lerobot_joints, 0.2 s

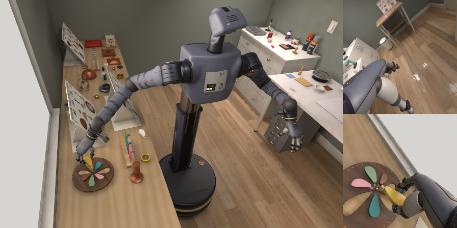R joints -53 25 52 91 39 -39 25, 92 -694 840, 0 0 -100, 45 -90 0, 30, tips 15 23 125, 24 68 125, 6 68 125, -10 43 57, -21 41 52. L joints -27 46 19 129 40 -68 18, 386 381 972, 0 0 -100, -100 0 0, 96, tips 15 12 123, 21 -106 124, 4 -106 125, -13 -107 122, -28 -104 102. Torso joints 817. Base. Camera 972 -589 1890, -70 30 -65, 33 94 7
{"right_j1.pos": -52.8, "right_j2.pos": 25.1, "right_j3.pos": 52.2, "right_j4.pos": 91.2, "right_j5.pos": 39.4, "right_j6.pos": -39.3, "right_j7.pos": 25.2, "right_grip.pos": 31, "right_thumb_x.pos": 14.5, "right_thumb_y.pos": 23.5, "right_thumb_z.pos": 124.6, "right_index_x.pos": 23.8, "right_index_y.pos": 67.8, "right_index_z.pos": 125.3, "right_middle_x.pos": 5.9, "right_middle_y.pos": 68.3, "right_middle_z.pos": 125.3, "right_ring_x.pos": -9.7, "right_ring_y.pos": 42.5, "right_ring_z.pos": 57.2, "right_little_x.pos": -21.4, "right_little_y.pos": 41.5, "right_little_z.pos": 52.2, "left_j1.pos": -26.9, "left_j2.pos": 46.3, "left_j3.pos": 19.5, "left_j4.pos": 129.3, "left_j5.pos": 40.4, "left_j6.pos": -67.6, "left_j7.pos": 17.6, "left_grip.pos": 100, "left_thumb_x.pos": 15.0, "left_thumb_y.pos": 12.0, "left_thumb_z.pos": 123.1, "left_index_x.pos": 21.1, "left_index_y.pos": -105.7, "left_index_z.pos": 124.2, "left_middle_x.pos": 4.0, "left_middle_y.pos": -106.2, "left_middle_z.pos": 125.3, "left_ring_x.pos": -12.6, "left_ring_y.pos": -106.9, "left_ring_z.pos": 121.5, "left_little_x.pos": -28.2, "left_little_y.pos": -104.4, "left_little_z.pos": 102.2, "t1.pos": 816.6, "forward.pos": 0.0, "left.pos": 0.0, "turn_left.pos": 0.0}

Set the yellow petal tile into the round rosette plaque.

{"right_j1.pos": -52.2, "right_j2.pos": 24.4, "right_j3.pos": 53.3, "right_j4.pos": 89.8, "right_j5.pos": 40.8, "right_j6.pos": -39.0, "right_j7.pos": 22.0, "right_grip.pos": 15, "right_thumb_x.pos": 14.8, "right_thumb_y.pos": 31.9, "right_thumb_z.pos": 123.1, "right_index_x.pos": 22.9, "right_index_y.pos": 64.0, "right_index_z.pos": 124.6, "right_middle_x.pos": 6.5, "right_middle_y.pos": 64.5, "right_middle_z.pos": 124.6, "right_ring_x.pos": -9.8, "right_ring_y.pos": 42.7, "right_ring_z.pos": 56.9, "right_little_x.pos": -21.1, "right_little_y.pos": 41.5, "right_little_z.pos": 52.2, "left_j1.pos": -26.9, "left_j2.pos": 46.3, "left_j3.pos": 19.5, "left_j4.pos": 129.2, "left_j5.pos": 40.4, "left_j6.pos": -67.5, "left_j7.pos": 17.5, "left_grip.pos": 100, "left_thumb_x.pos": 15.0, "left_thumb_y.pos": 12.0, "left_thumb_z.pos": 123.1, "left_index_x.pos": 21.1, "left_index_y.pos": -105.7, "left_index_z.pos": 124.2, "left_middle_x.pos": 4.0, "left_middle_y.pos": -106.2, "left_middle_z.pos": 125.3, "left_ring_x.pos": -12.6, "left_ring_y.pos": -106.9, "left_ring_z.pos": 121.5, "left_little_x.pos": -28.2, "left_little_y.pos": -104.4, "left_little_z.pos": 102.2, "t1.pos": 817.1, "forward.pos": 0.1, "left.pos": 0.0, "turn_left.pos": 0.0}
